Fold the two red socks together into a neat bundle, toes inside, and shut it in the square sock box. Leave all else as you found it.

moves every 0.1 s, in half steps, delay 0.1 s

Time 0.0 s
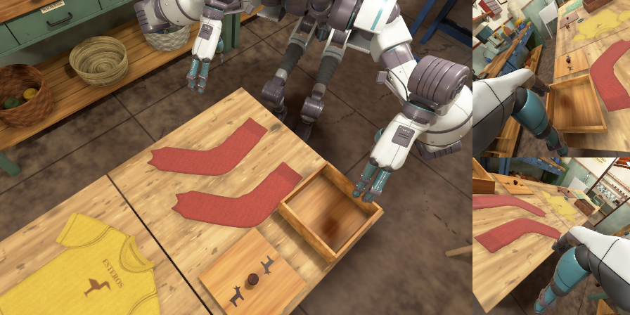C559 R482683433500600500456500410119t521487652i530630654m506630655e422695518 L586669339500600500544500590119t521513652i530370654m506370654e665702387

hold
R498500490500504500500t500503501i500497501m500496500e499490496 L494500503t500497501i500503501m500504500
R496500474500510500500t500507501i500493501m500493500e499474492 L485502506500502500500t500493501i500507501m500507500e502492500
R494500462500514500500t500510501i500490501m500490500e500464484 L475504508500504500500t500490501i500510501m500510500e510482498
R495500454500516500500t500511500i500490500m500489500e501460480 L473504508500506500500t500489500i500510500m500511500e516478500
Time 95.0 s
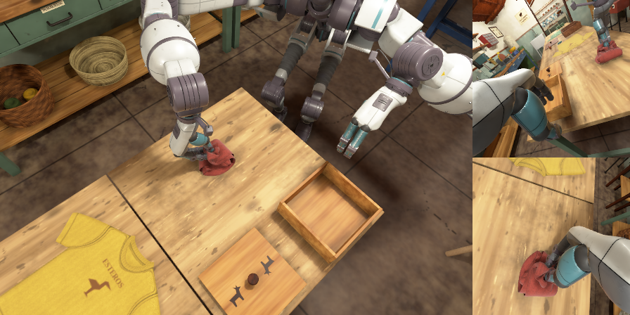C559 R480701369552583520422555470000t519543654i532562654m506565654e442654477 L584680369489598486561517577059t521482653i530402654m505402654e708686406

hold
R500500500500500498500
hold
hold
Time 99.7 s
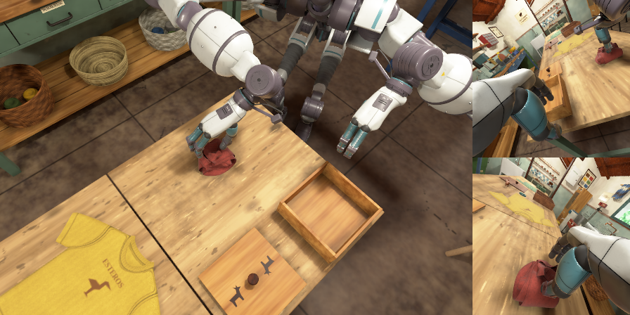C559 R486697371478597489413476458060t521517653i530598655m506598654e448637476 L584680369489598486561517577059t521482653i530402654m505402654e708686406

R500500500
hold
R494500499
R487502496
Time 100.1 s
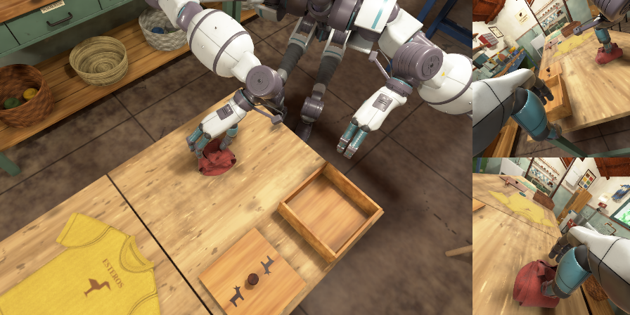C559 R486697371478597490413476458060t521517653i530598655m506598654e448637476 L584680369489598486561517577059t521482653i530402654m506402654e708686406

R483502493
R482500491
R480498491
R481498493
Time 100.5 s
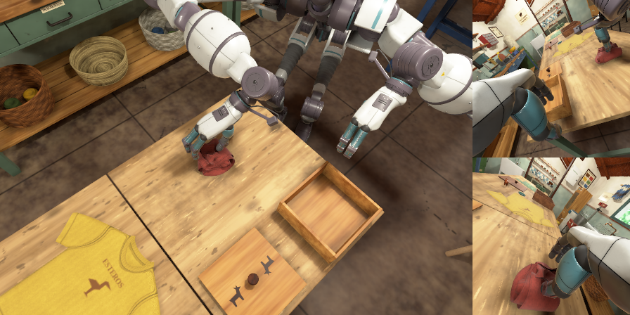C559 R482697369478597490413476458060t521517653i530598655m506598654e447638477 L584680369489598486561517577059t521482653i530402654m505402654e708686406

R481500493
R480500489
R478500489498500498500
R478500489
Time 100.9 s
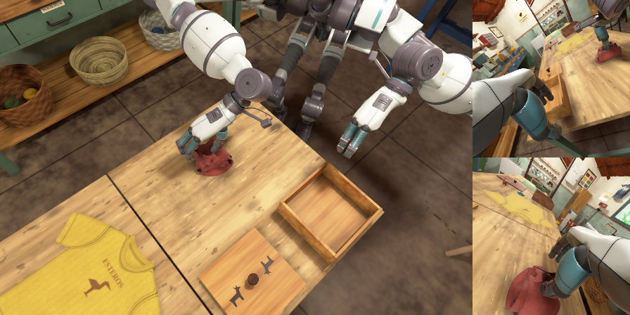C559 R478697367478597490413476458060t521517653i530598655m506598654e446639478 L584680369489598486561517577059t521482653i530402654m505402654e708686406

R478500491500500498500
R480500491
R482500491
R484502490500500500500
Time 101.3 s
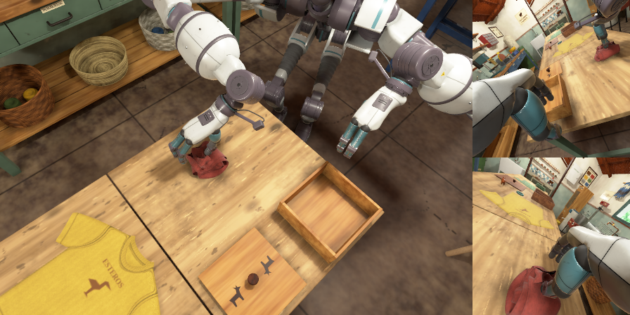C559 R473697365479597490412477458060t521517653i530598655m506598654e445640478 L584680369489598486561517577059t521482653i530402654m506402654e708686406

R489502494
R493500497
R498500498500500500500
R500500500
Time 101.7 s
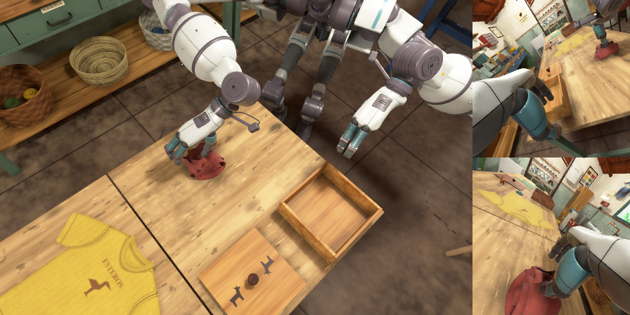C559 R471698364480597490412477458060t521517653i530598655m506598654e445640478 L584680369489598486561517577059t521482653i530402654m505402654e708686406

hold
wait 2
R498496500
R498492500
R498488500
